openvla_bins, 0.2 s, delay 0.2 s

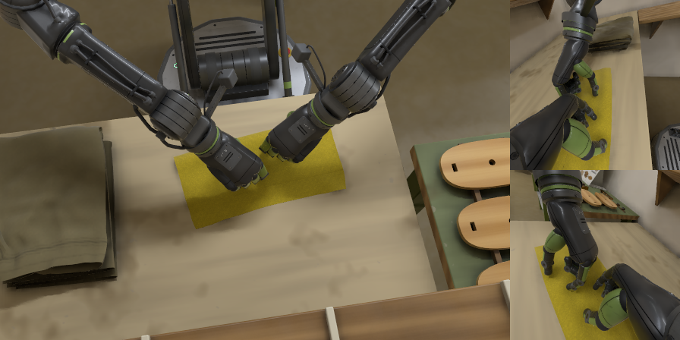R -14 -10 987, 11 12 99, 77 62 -16, 25, tips 15 19 124, 15 74 126, 7 44 74, -10 40 66, -22 39 60. L 43 -63 1010, -17 6 98, 72 -67 17, 24, tips 15 -19 124, 15 -74 125, 7 -43 75, -10 -40 66, -21 -40 59. Base. Camera 931, 0 -37 -93

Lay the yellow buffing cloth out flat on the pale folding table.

128 128 128 128 128 128 64 128 128 128 128 128 128 128 128 128 128 128 128 128 128 128 127 129 129 128 128 128 64 128 128 128 128 128 128 128 128 128 128 128 128 128 128 128 128 128 128
